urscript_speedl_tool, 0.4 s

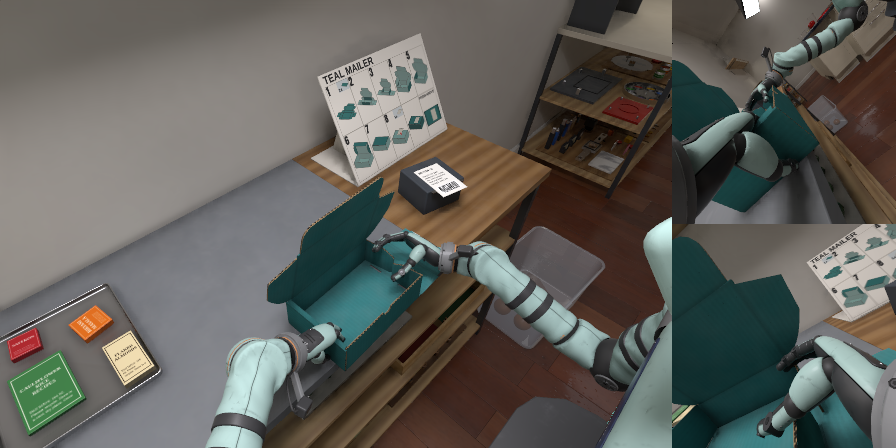R 97 653 596, -92 17 -36, -38 -9 92, 61, tips 5 -9 102, 17 60 105, 7 68 107. L -10 709 412, 20 95 24, -63 31 -71, 10, tips 11 -28 104, 18 -51 105, 4 -51 105. Base. Camera 1575, 0 68 73, 100 0 0

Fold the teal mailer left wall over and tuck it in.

speedl(in_tool([0.000, 0.000, 0.000, 0.00, 0.00, 0.00]), a=5) # right
rq_move(66) # right
set_thumb([0.000, 0.000, 0.000]) # right
set_index([0.000, 0.000, 0.000]) # right
set_middle([0.000, 0.000, 0.000]) # right
speedl(in_tool([0.000, 0.000, 0.000, 0.00, 0.00, 0.00]), a=5) # left
rq_move(255) # left
set_thumb([0.002, -0.022, -0.008]) # left
set_index([-0.001, 0.018, -0.006]) # left
set_middle([0.000, 0.006, 0.000]) # left
set_base([0.000, 0.000, 0.000])
